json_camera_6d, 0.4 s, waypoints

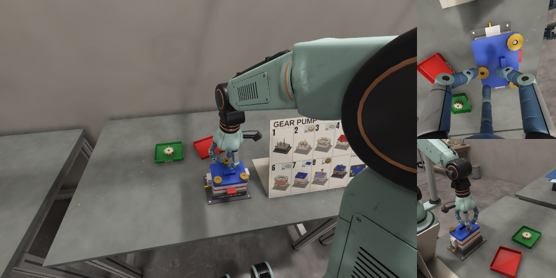R 62 73 600, 0 72 70, -53 59 -61, 35, tips 0 -25 147, 22 13 147, -22 13 147. Base. Camera 619, 0 -71 -70
{"arm": {"position": [0.062, 0.073, 0.600], "rotation": [0.848, 0.370, -0.381, -0.530, 0.590, -0.609], "gripper": 0.035, "thumb": [0.000, -0.025, 0.147], "index": [0.022, 0.013, 0.147], "middle": [-0.022, 0.013, 0.147]}, "base": [0.000, 0.000, 0.000]}

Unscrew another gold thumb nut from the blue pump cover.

{"arm": {"position": [0.056, 0.081, 0.592], "rotation": [0.128, 0.691, -0.712, -0.992, 0.091, -0.090], "gripper": 0.035, "thumb": [0.000, -0.025, 0.147], "index": [0.022, 0.012, 0.147], "middle": [-0.022, 0.012, 0.147]}, "base": [0.000, 0.000, 0.000]}
